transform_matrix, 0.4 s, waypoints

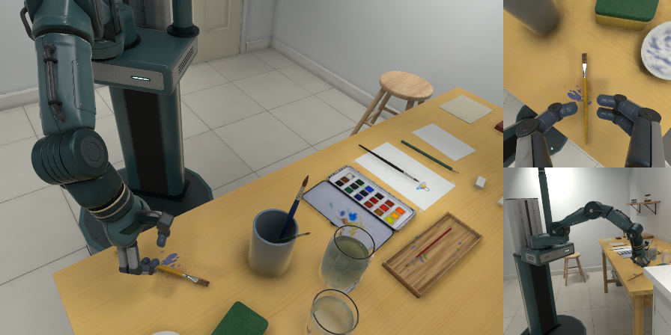R 568 294 68, -5 39 -92, 98 -14 -12, 22, tips 0 -19 108, 10 18 109, -10 18 109. Camera 879 453 582, -74 -5 -67, -15 99 9
matrix: 0.174 0.983 -0.053 0.568 0.910 -0.140 0.390 0.294 0.376 -0.116 -0.919 0.068; gripper: 0.022; thumb: 0.000 -0.019 0.108; index: 0.010 0.018 0.109; middle: -0.010 0.018 0.109

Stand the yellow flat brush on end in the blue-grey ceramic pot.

matrix: 0.165 0.986 -0.005 0.561 0.986 -0.165 0.018 0.321 0.017 -0.007 -1.000 0.015; index: 0.010 0.017 0.109
